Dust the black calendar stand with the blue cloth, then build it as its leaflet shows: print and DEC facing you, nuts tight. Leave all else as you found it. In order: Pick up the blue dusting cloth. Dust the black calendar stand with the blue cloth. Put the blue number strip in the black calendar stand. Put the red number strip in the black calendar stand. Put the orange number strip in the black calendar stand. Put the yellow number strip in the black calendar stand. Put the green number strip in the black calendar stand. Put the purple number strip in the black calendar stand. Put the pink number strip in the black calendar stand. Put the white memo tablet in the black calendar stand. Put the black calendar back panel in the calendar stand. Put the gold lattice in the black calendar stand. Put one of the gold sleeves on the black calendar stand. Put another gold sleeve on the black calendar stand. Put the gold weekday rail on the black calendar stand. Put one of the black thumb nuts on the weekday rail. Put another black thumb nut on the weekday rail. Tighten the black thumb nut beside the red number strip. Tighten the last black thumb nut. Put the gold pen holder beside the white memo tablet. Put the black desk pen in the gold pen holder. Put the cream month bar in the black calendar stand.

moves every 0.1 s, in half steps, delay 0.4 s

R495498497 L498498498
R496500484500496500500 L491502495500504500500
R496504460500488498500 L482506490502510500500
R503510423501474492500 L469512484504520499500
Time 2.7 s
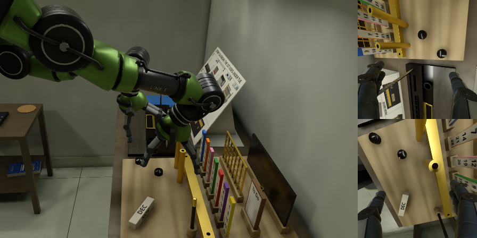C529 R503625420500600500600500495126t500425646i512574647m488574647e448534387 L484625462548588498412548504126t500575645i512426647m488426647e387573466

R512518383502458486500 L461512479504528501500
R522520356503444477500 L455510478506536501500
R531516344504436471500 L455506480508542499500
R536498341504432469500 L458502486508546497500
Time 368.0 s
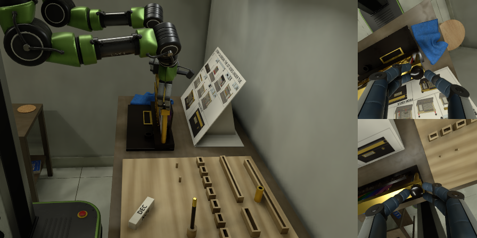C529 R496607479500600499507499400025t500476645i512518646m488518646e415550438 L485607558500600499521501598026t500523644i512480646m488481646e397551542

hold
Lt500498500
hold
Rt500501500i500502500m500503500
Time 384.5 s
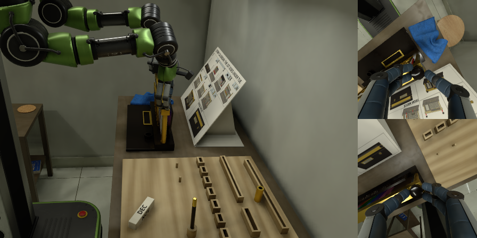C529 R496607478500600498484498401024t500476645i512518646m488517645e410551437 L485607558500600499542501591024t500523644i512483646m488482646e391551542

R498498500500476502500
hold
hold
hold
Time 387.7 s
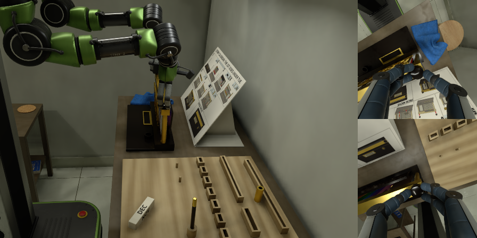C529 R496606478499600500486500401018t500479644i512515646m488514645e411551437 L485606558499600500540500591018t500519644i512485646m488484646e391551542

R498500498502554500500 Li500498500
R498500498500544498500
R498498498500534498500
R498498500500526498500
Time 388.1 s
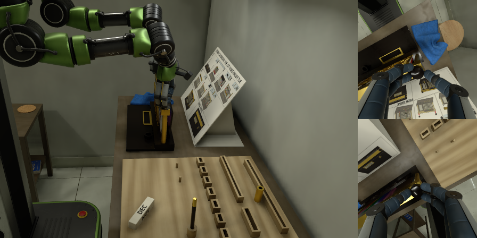C529 R496606478500600500463500407018t500479644i512515646m488514645e407551436 L485606558500600500539500592023t500522644i512483646m488482646e391551542

R498500498500522500500
R498500498500520500500
R498500498500518500500
R498500498500518500500
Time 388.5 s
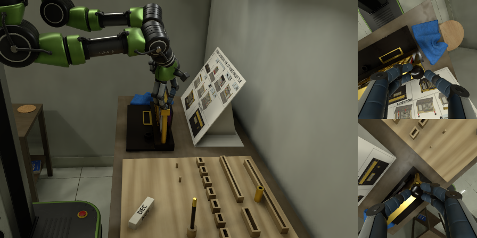C529 R496606478500600500442500419018t500479644i512515646m488514645e404552435 L485606558500600500539500592025t500523644i512482646m488481646e391551542

R498500500500518500500
R498498498500500500500
Lt500499500i500497500m500498500
hold
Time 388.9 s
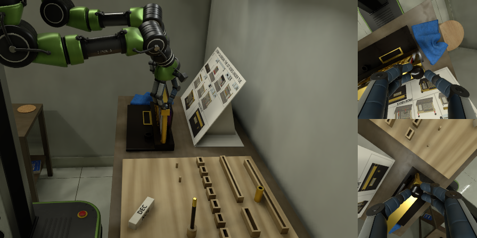C529 R496606478500600500434500425018t500479644i512514646m488514645e403552435 L485606558500600500539500592025t500523644i512482646m488481646e391551542

Li500497500m500498500
hold
Rt500512496i500491496m500492497
Rt500505499i500496499m500497499
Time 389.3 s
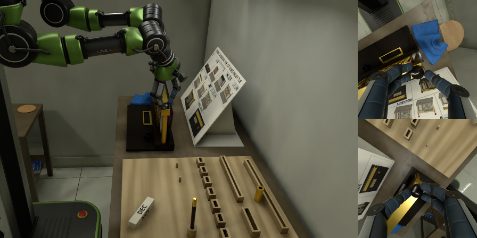C529 R496606478500600500432500426018t500480644i512514646m488514645e402552435 L485606558500600500539500592026t500523644i512481646m488480646e391551542

R498500498500496500500t500499500i500501500m500501500
R498500500500478500500t500498500i500502500m500502500
R498500500500456500500
R498500500500436500500
R498500498500426500500 Lt500499501
R498498498502438500500
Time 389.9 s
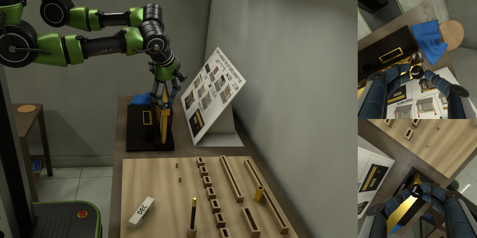C529 R496606478500600500434500425020t500478644i512515646m488515645e402552435 L485606558500600500539500592027t500522645i512479646m488478646e391551542

hold
R498498500
R498498500
Rt500501499
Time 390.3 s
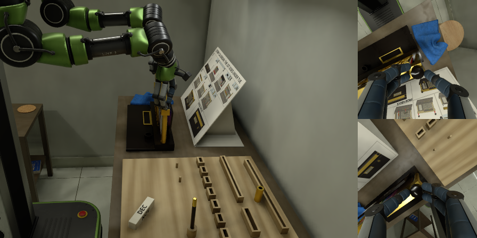C529 R495607478500600499461500408023t500477644i512517646m488516645e405552436 L485606558500600500539500592027t500522645i512479646m488478646e391551542

Lt500499499
Rt500497501i500502501m500500501 Lt500499500i500501501m500502501
Rt500501501i500498500m500499500 Li500504501m500504501
Rt500507499i500493498m500494499 Lt500500501i500504500m500504500
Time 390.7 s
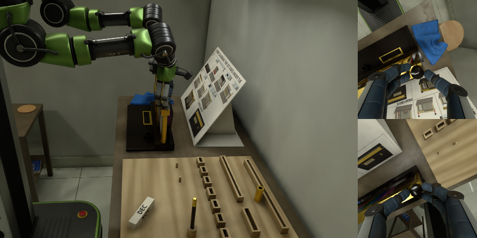C529 R495607478500600500472500404023t500477644i512517646m488516645e407551436 L485606558500600500539500592027t500522646i512479646m488478646e391551542

Rt500514496i500488496m500490497 Lt500500499i500505500m500505500
Rt500514495i500488496m500489496 Lt500495499i500503499m500503499
Rt500515495i500487496m500489496 Lt500487495i500507497m500508497
Ri500487495m500489496 Lt500481493i500512495m500513495
Rt500515495m500488496 Lt500480492i500513495m500514494
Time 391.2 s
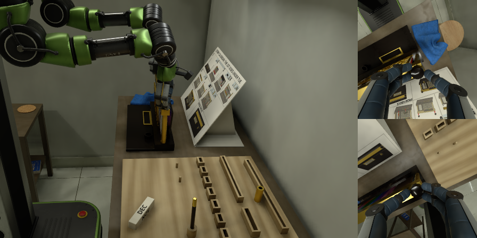C529 R495607478500600500472501404019t500479644i512516646m488514646e407551436 L485606558500600500539500592023t500522646i512483647m488482647e391551542

Ri500486495 Lm500515494
R498500498500510500500t500515494m500487495 L498498498500510500500
R500500498498522502500t500516494i500485494 L498500498500522500500
R500500498498532502500 L498500498500532500500m500515494
R500500498500536500500 L498500498500538500500
R500500498500538500500 L498500498500540500500
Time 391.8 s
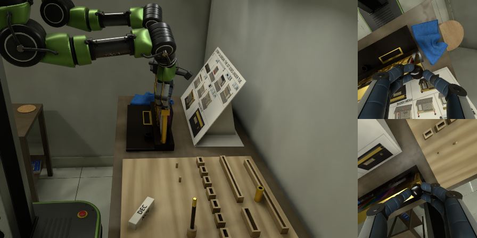C529 R495607479500600500471500404018t500480644i512515646m488514646e407551436 L485606558500600500539500592018t500519645i512485646m488483646e391551542

R500500498500538500500 L498500498500538500500
R500500498500530500500 L498500498500528498500
L498500498500518498500
hold
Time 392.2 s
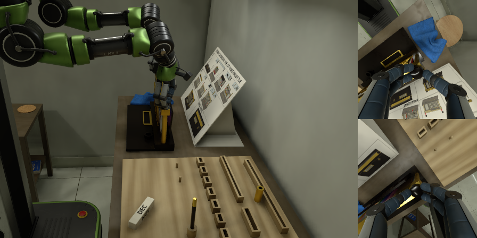C529 R496606479499600500457500410017t500480644i512515646m488514646e406551436 L485606558500600500553500585018t500519644i512485646m488484646e390552542

L498500498500504500500
hold
hold
R498500498500508500500 L498500498500508500500
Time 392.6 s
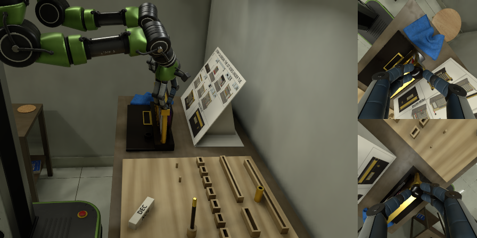C529 R496606478499600500444500417017t500480644i512514646m488514646e405552436 L485606558500600500565500576018t500519644i512485646m488484646e387552542

R498500498500516500500 L498500498500516500500
R498500498500524500500 L498500498500522500500
R498500498500524498500 L498500498500524500500
R498500498500518498500 L498500498500518500500
hold
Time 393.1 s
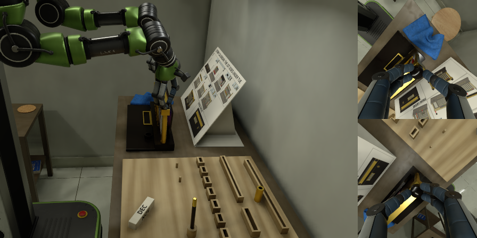C529 R496606478499600500443500418017t500480644i512514646m488514646e404552435 L485606558500600500567500574018t500519644i512485646m488484646e387552542

R498500498500506500500i500488495m500486494
hold
L498500498500502500500
hold
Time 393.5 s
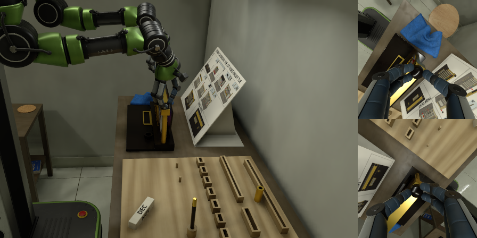C529 R496606478500600500434500425017t500480644i512513646m488514646e403552435 L485606558500600500574500567018t500519644i512485646m488484646e385552542

Rt500512496i500491497m500489496 L498500498500504500500
Rt500504499i500497499m500496499 L498500498500510500500
Rt500499500i500501500m500501500 L498500498500516500500
R498502500t500498500i500502500m500502500 L498500498500522500500
Rt500498500i500502500 L498500498500524500500
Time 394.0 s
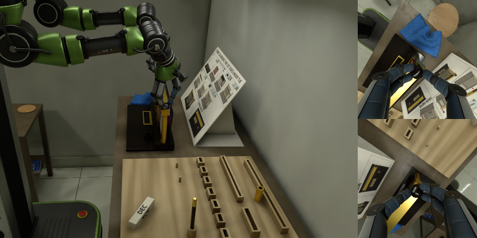C529 R496606478500600500433500426017t500480644i512513646m488514646e403552435 L485606558500600500575500566018t500519644i512485646m488484646e385552542

hold
L498500498500512500500
hold
hold
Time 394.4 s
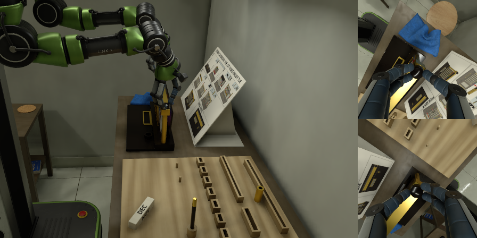C529 R496606478500600500433500426021t500477644i512515646m488516646e403552435 L485606558500600500580500560017t500519644i512485646m488484646e385552542

hold
Ri500499499
L496502501500502500500
L496502499500508500500
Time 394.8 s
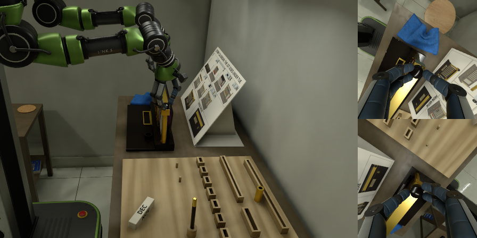C529 R496607478500600500433500426023t500477644i512517646m488517646e403552435 L485606558500600500584500555017t500519644i512485646m488484646e384552542

L496502499500516500500
L496502499500522500500
L496502501500524500500
L498502500500518500500
L498502500500512500500
Li500513495
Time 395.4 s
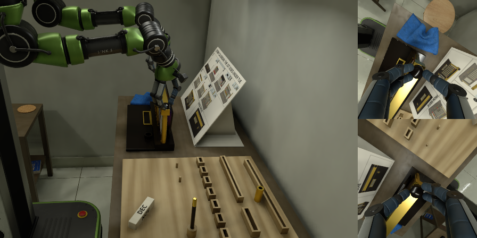C529 R496607478500600500433500426023t500477644i512516645m488517646e403552435 L485606558500600500585500552017t500519644i512485646m488485646e384552542

hold
L496502501
Rt500501500
Rt500498500i500502500m500503500 Lt500480492i500516494m500516493
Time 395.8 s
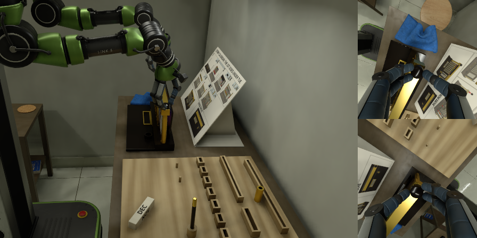C529 R496607478500600500433500426023t500476644i512516645m488517646e403552435 L485606558500600500590500543017t500519644i512484646m488485646e383552542

R498498498 Lt500477490i500518492m500519492
R496498499500496500500t500497500i500502500 Lt500476489m500519491
R496498499500478500500t500499500i500506500m500505500 L496502501500508500500i500519491
R496498501500456500500t500501501i500506501m500505500 L496502501500514500500i500519492
R498498500500440500500t500500501i500506501 L496502501500520500500
R500498500500434500500 L496502501500520500500
